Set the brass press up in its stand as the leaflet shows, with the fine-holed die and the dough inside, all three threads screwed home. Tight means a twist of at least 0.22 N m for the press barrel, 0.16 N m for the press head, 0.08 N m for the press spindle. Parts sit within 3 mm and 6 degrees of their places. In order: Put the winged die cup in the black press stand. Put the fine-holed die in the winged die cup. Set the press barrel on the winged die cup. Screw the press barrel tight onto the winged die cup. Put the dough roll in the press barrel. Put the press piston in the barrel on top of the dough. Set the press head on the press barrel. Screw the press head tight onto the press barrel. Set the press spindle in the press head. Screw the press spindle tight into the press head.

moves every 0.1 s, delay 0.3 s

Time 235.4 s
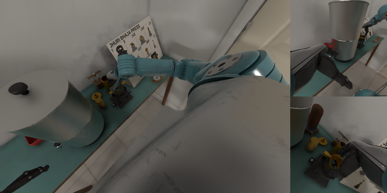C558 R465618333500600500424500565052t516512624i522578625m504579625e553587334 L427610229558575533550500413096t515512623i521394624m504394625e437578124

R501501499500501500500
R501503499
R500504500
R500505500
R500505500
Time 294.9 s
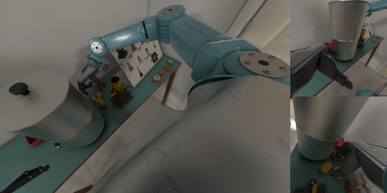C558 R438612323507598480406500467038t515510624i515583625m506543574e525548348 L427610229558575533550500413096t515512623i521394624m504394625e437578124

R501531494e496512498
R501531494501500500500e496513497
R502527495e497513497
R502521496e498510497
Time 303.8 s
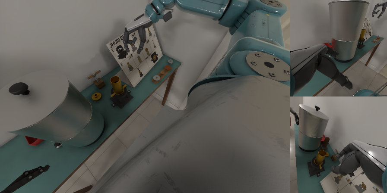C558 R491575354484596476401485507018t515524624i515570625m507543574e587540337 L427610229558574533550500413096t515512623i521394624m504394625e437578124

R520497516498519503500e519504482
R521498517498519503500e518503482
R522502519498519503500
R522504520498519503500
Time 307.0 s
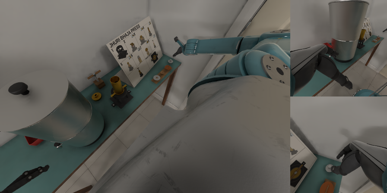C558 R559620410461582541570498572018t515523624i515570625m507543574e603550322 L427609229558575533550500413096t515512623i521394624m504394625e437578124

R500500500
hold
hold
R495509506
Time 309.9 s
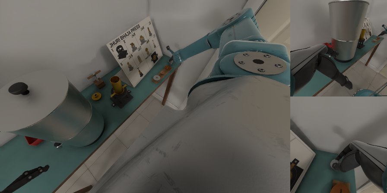C558 R555639419464582543577500564003t516534624i516560626m507543574e581549341 L427609229558575533550500413096t515512623i521394624m504394625e437578124

Rm500500497
Rm500500497
Rt502516494i502483493m500500497
Rm500500497
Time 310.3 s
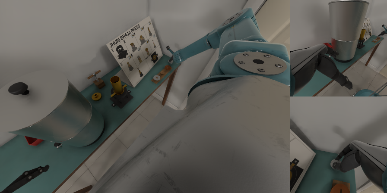C558 R555640419464582543577500564000t516536624i517559625m507544571e581549341 L427609229558575533550500413096t515512623i521394624m504394625e437578124

hold
R498493498m500500497
R495482494
R491475488500496501500
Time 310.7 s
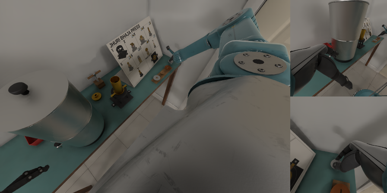C558 R555640419464582543577500564000t516536623i516559625m507544567e581549341 L427609229558575533550500413096t515512623i521394624m504394625e437578124

R486476482500490501500m500501498
R482479477500484500500
R477480473500482500500e524493482
R474479470500481500500e521492483
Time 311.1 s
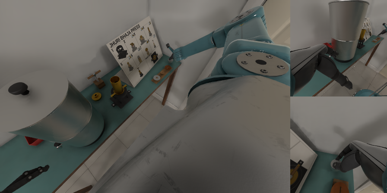C558 R553633416463582543576500566000t516536624i516559625m507544565e586547338 L427609229558574533550500413096t515512623i521394624m504394625e437578124

R472479468500481500500e518491484 Le499499500
R472480467500481501500
R471480468500481501500
R471480468500482501500
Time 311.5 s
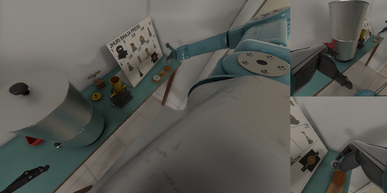C558 R544625405454582533558500582001t516536624i516559625m507545563e596544330 L427610229558575533550500413096t515512623i521394624m504394625e437578125

R470480468500481500500
R470480469500481500500
R469481469499481500500
R470481468499482500500
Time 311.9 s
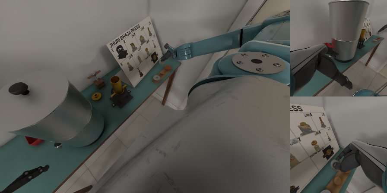C558 R531616391446582520534500594001t516536624i516559625m507545563e601541324 L427610229558574533550500413096t515512623i521394624m504394625e437578124

R469481468500481501500
R468481469500481501500
R468481470500482500500
R466482470500482500500
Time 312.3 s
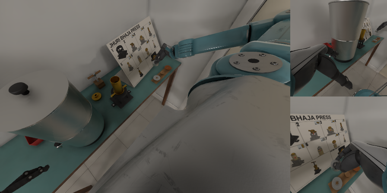C558 R519608377444583504508500600001t516536624i516559625m507545563e603538322 L427610229558575533550500413096t515512623i521394624m504394625e437578124

R463483470499482501500
R461484470499482501500
R460484471500482500500
R459484471500482500500
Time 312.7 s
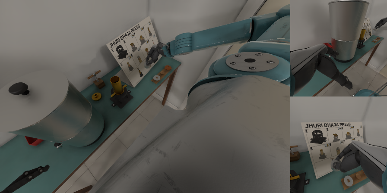C558 R505600364444582490481499598001t516536624i516559625m507545563e602536324 L427610229558575533550500413096t515512623i521394624m504394625e437578124

R459484471500483500500
R460485472500483500500
R460486473500482500500
R464491476500483501500
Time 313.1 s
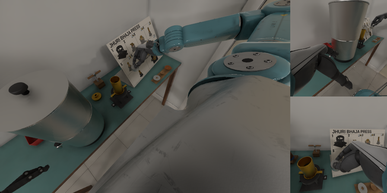C558 R489593351449582475456500590001t516536624i516559625m507545563e595539331 L427610229558575533550500413096t515512623i521394624m504394625e437578124

R469497479500484501500
R478504485500487500500e477505512
R487511492500490500500
R495512498500494501500
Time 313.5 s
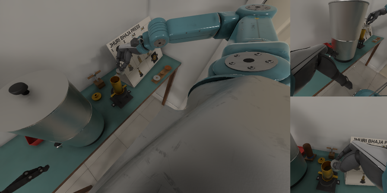C558 R473588339457582463435500576001t516536624i516559625m507545563e583544340 L427610229558575533550500413096t515512623i521394624m504394625e437578124

R499508500500497500500
R500502500500499500500
hold
R501500500
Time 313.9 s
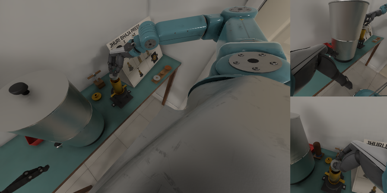C558 R466591334462582457424499565001t516536624i516559625m507545563e576546343 L427610229558575533550500413096t515512623i521394624m504394625e437578124

hold
R500501499
R499502499
R499503499
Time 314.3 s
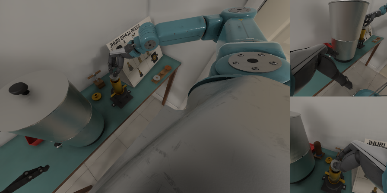C558 R466592334463582457424499565001t516536624i516559625m507545563e576547343 L427610229558575533550500413096t515512623i521394624m504394625e437578124

R500504500
R500505500
R500505500
R500505500
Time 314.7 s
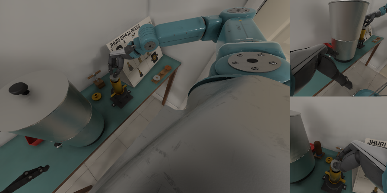C558 R466593334463582457424499565001t516536624i516559625m507545563e576547343 L427610229558575533550500413096t515512623i521394624m504394625e437578124

R501505500
R500505500
R500505500
R500505500
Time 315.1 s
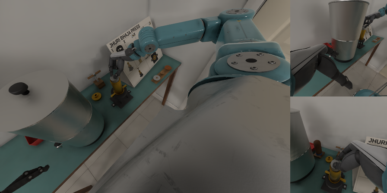C558 R466595334463582457424499565001t516536624i516559625m507545563e575548344 L427610229558575533550500413096t515512623i521394624m504394625e437578124

R500505500
R500505500
R500505500t501512496i502487496
Rt501504499i501496499
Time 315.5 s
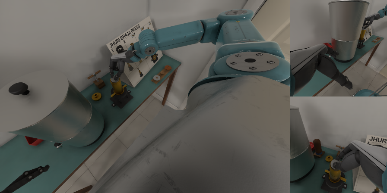C558 R466597334463582457424499565001t516536624i516559625m507545563e575548344 L427610229558575533550500413096t515512623i521394624m504394625e437578124

R500501500t500499500i500501500
Rt500499500
Rt500498500i500501500
Rt500498500i500502500
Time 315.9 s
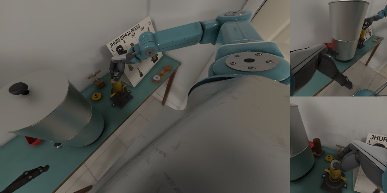C558 R466599334463582457424499565002t516536624i516560625m507545563e575549344 L427610229558575533550500413096t515512623i521394624m504394625e437578124

Rt500493500i500506500m500500502
Rt500493500m500499505
Rt500494500m500499504
Ri499502500m499500506
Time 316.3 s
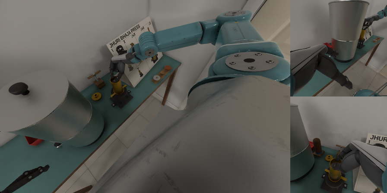C558 R466599334463582457424499565006t515533624i516562625m507545563e575549344 L427610229558575533550500413096t515512623i521394624m504394625e437578124

Rm499500506
Rt500498501m500500502
Rt500497501m500500502
Rm500500502
